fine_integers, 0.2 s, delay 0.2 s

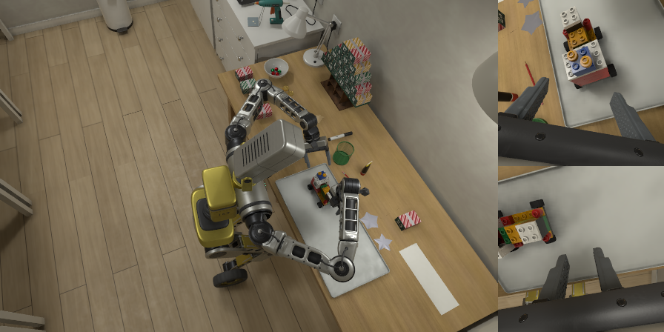R 388 -158 156, 0 0 -100, 15 -99 0, 34. L 401 72 129, 18 -61 -77, -86 29 -43, 84. Base. Camera -115 -569 1454, 14 46 -88, 97 -24 2
38846,-15763,15629,31302,2439,74,3401,40139,7183,12931,14810,-23716,9635,8414,0,0,0

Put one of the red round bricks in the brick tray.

38847,-15766,15628,31296,2438,73,3401,39610,8216,11403,15485,-20097,10435,8414,4,4,0
